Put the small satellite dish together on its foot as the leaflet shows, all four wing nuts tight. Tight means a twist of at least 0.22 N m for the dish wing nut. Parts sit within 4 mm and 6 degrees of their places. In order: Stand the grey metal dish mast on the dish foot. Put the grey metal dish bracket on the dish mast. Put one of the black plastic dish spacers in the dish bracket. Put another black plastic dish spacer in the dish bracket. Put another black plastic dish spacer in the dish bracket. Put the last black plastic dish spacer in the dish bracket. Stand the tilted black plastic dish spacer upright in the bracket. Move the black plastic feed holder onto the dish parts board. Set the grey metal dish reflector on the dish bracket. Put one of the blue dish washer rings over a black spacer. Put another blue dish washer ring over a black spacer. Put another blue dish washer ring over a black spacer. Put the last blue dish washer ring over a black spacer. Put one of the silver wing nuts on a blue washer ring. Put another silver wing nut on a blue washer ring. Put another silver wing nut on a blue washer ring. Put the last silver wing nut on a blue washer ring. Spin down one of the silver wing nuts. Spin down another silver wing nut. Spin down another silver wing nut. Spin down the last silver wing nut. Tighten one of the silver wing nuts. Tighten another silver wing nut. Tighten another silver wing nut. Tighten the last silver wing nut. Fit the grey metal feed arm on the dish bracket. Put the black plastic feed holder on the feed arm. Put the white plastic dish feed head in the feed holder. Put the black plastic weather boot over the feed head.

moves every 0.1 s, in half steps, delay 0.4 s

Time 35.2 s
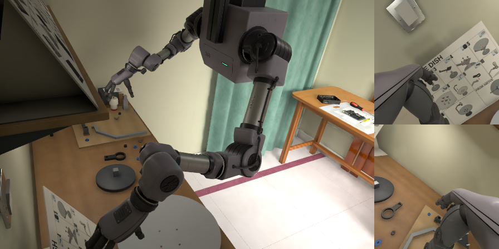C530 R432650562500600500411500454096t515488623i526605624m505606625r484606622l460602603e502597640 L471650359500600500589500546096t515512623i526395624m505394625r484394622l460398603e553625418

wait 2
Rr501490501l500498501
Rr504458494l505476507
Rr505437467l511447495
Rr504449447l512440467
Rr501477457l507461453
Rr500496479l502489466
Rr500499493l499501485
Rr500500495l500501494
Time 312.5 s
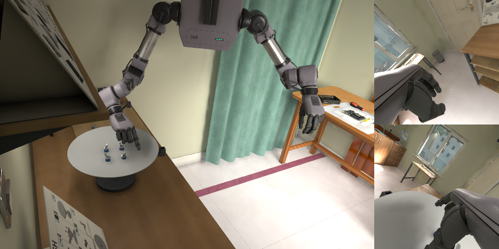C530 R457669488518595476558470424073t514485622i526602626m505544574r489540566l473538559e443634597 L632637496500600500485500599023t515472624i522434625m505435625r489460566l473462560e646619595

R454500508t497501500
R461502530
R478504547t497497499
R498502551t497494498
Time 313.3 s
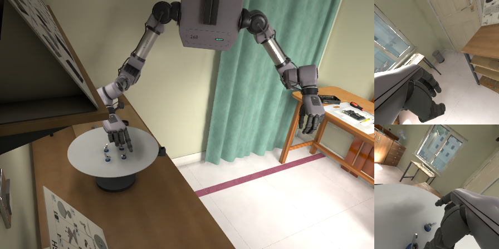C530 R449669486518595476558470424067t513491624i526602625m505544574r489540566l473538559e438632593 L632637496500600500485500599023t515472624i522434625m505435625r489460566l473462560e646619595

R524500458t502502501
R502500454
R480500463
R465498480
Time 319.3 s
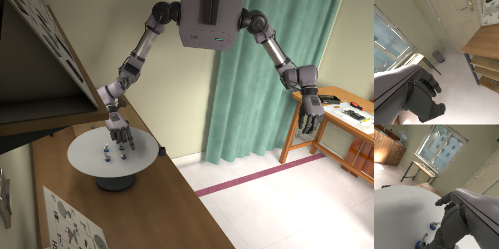C530 R452669490518596476558470424072t512487622i526603625m505544574r489540566l473538559e438632598 L632637496500600500485500599023t515472624i522434625m505435625r489460566l473462560e646619595

R494476476
R489488460
R495494468
hold
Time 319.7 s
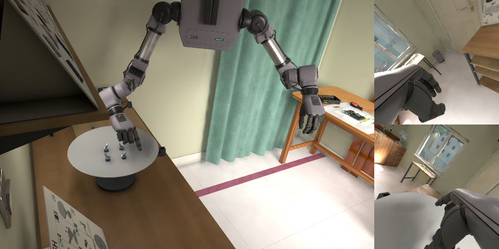C530 R457667487518596477558470424072t515487623i526603625m505544574r489540566l473538559e444635595 L632637496500600500485500599023t515472624i522434625m505435625r489460566l473462560e646619595

R499502502
hold
R496500499
R477498500
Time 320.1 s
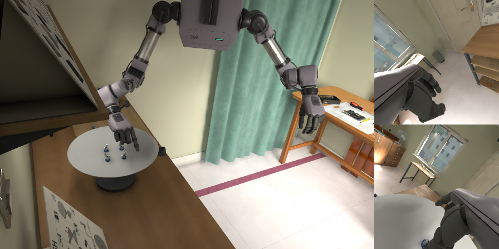C530 R456665482518596477558470424071t515487623i526603625m505544574r489540566l473538559e444634589 L632637496500600500485500599023t515472624i522434625m505435625r489460566l473462560e646619595

R453498500
R432500498
R425502500
R432502500
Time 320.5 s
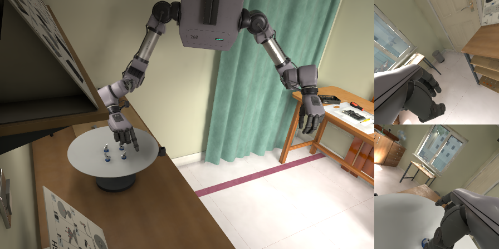C530 R455665482518596477558470424071t515487623i526603625m505544574r489540566l473538559e444634589 L632637496500600500485500599023t515472624i522434625m505435625r489460566l473462560e646619595

R444502500
R470502501
R491500501
hold
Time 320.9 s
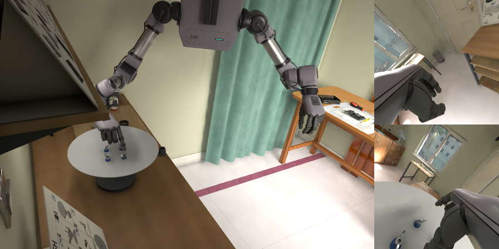C530 R441665482518596476558470424071t515487623i526603625m505544574r489540566l473538559e434629589 L632637496500600500485500599023t515472624i522434625m505435625r489460566l473462560e646619595

hold
R499508502
R501514503
R501516503
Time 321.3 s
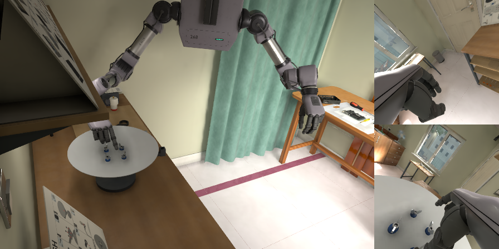C530 R436665482518595476558470424071t515487623i526603625m505544574r489540566l473538559e429625589 L632637496500600500485500599023t515472624i522434625m505435625r489460566l473462560e646619595

R503514503
R511508511
R524502515
R535500503
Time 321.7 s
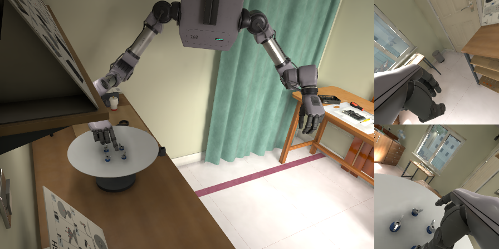C530 R436667482518596477558470424071t515487623i526603625m505544574r489540566l473538559e430626589 L632637496500600500485500599023t515472624i522434625m505435625r489460566l473462560e646619595

R540500485
R530502466t502503501
R512502456
R491498456t502507502
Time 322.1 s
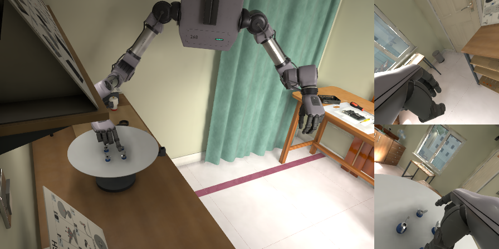C530 R440669484518596476558471424073t513486622i526603625m505544574r489540566l473538559e433628591 L632637496500600500485500599023t515472624i522434625m505435625r489460566l473462560e646619595

R471496468t500507502
R456498492t498505502
R456500515
R467504537
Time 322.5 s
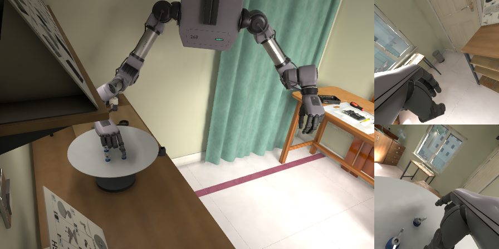C530 R444669478518596477558471424074t517485622i526603625m505544574r489540566l473538559e437629585 L632637496500600500485500599023t515472624i522434625m505435625r489460566l473462560e646619595

R484504548t497495498
R507502545t498492497
R527502536t499490497
R543502512t502490497
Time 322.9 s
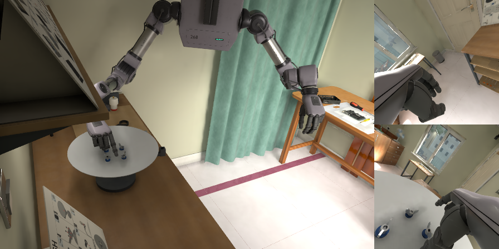C530 R436669477518595476558470424063t517495625i526603625m505544574r489540566l473538559e434626582 L632637496500600500485500599023t515472624i522434625m505435625r489460566l473462560e646619595

R547504490
R536502467t505497499
R521502456t505501500
R497498456t504505502
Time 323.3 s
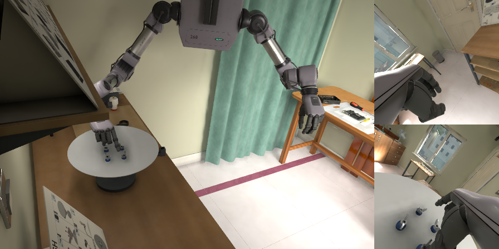C530 R439669484517596476558471424072t511487622i526603625m505544574r489540566l473538559e432628592 L632637496500600500485500599023t515472624i522434625m505435625r489460566l473462560e646619595

R477498466t501508503
R460496487t499510503
R453496510t496510503
R460498532t495506501
